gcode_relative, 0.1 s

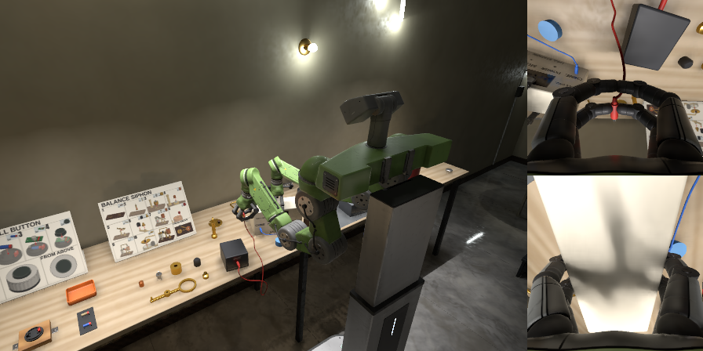R 619 2 130, 0 0 -100, -94 35 0, 117, tips 18 -68 148, 18 65 148, -18 66 147, -18 -65 148. L 515 252 212, 26 0 -97, 0 100 0, 0, tips 18 6 129, 18 -3 129, -18 -10 129, -18 10 129. Base. Camera -627 841 1085, 76 -46 -45, -52 -85 -1

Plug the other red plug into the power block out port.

T1 G91 G1 X0.0 Y0.0 Z0.0 A0.0 B0.0 C0.0 S121.7
T1 M100 (thumb) 0.0 -1.7 0.2
T1 M100 (index) 0.0 2.5 -0.3
T1 M100 (middle) 0.0 2.5 -0.3
T1 M100 (ring) 0.0 -2.5 -0.3
T2 G91 G1 X0.0 Y0.0 Z0.0 A0.0 B0.0 C0.0 S0.5
